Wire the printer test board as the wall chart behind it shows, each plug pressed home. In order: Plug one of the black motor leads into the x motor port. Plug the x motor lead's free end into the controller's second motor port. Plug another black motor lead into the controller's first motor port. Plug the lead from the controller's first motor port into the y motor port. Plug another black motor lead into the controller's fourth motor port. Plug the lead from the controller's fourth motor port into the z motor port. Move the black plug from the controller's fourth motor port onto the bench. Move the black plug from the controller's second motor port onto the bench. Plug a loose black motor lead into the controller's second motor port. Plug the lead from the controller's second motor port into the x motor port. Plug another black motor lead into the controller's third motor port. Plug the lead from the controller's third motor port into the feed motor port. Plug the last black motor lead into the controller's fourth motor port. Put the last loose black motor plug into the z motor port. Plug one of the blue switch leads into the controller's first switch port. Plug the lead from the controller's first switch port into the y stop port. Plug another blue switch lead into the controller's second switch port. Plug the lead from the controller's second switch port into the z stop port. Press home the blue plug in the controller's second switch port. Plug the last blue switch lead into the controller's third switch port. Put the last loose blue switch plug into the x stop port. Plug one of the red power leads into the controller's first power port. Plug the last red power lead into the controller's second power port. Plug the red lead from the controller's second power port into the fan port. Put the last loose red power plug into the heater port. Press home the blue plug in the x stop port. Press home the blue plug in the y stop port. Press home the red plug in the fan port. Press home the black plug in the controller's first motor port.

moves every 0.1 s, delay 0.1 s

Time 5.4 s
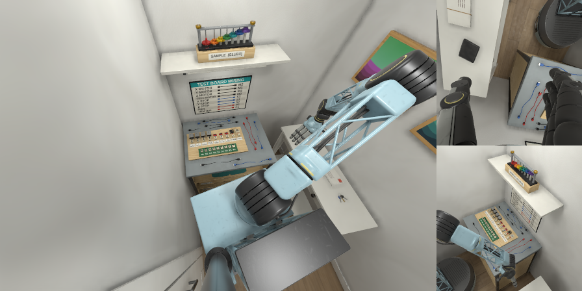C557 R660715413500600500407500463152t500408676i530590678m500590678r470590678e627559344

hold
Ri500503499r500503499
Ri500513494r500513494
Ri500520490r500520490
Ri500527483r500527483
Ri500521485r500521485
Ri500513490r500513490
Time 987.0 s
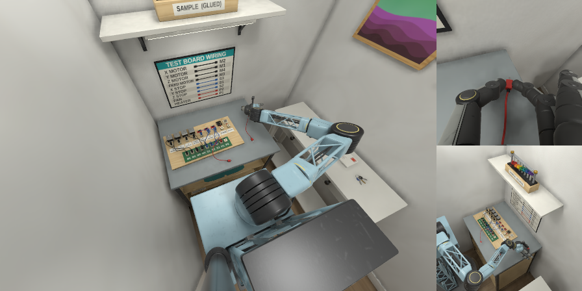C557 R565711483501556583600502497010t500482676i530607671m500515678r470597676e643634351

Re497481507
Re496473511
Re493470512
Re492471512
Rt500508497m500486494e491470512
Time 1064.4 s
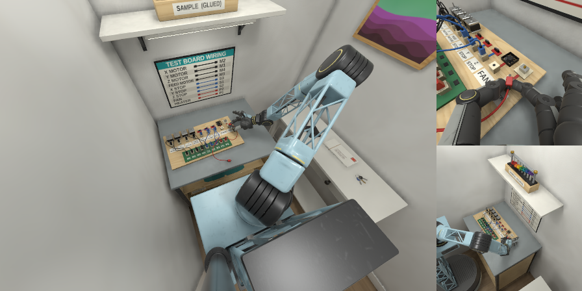C557 R527712437423557528535500594008t500482675i530610668m500513677r470610668e606568374

Ri500504498r500503498
R499500499i500503498r500503498
R499499499i500502499
R498498500t500503499i500501499m500494498
R498496500t500504498m500492497
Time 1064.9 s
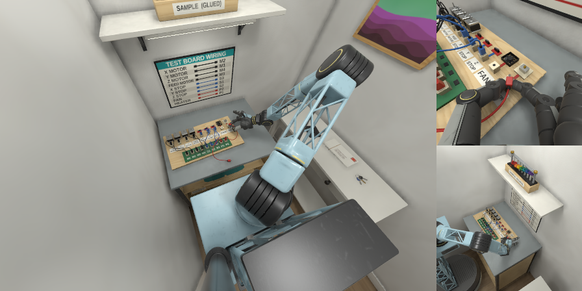C557 R527712437423557528535500594007t500483675i530615665m500513677r470614665e606568373

R499494500500501499500t500505498i500501499m500491497r500499501
R500494499500503499500t500506498i500498501m500490496r500497502
R500493499499506498500i500495503m500490496r500495503
R499491498498510497500t500507498i500492505m500489496r500493504
R497488498498513496500t500508497i500492505m500488495r500492505e511488483
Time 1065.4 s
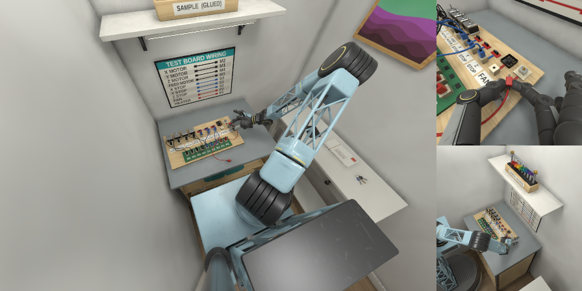C557 R527709437425559531539500592005t500483675i530612667m500512677r470611667e606565372

R497489497499513496500t500509497i500492505m500487495r500492505e519494480
R497492498498511496500t500510496i500492505m500485493r500492505
R497494498497510496500i500494503m500484493r500495503e491485496
R494493498496511495500t500511496i500495502m500483493r500497501e467472505
R494492498496513495500m500482492
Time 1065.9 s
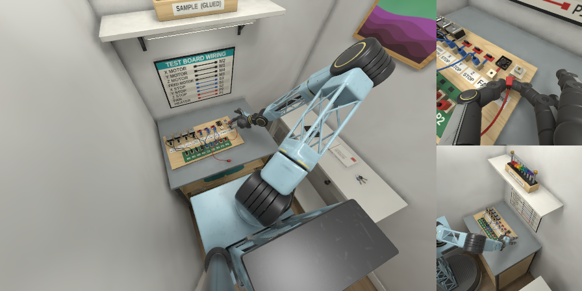C557 R525704436439566544559500581004t500484675i530600674m500511677r470600674e605556366

R494492499496514494500t500512495i500499500m500481491
R493493499495514494500t500513494i500501499m500479490
R492494500495514493500t500514494m500478490r500501500
R493495501494513493500t500515494i500501500m500477489
R493494501492511493500
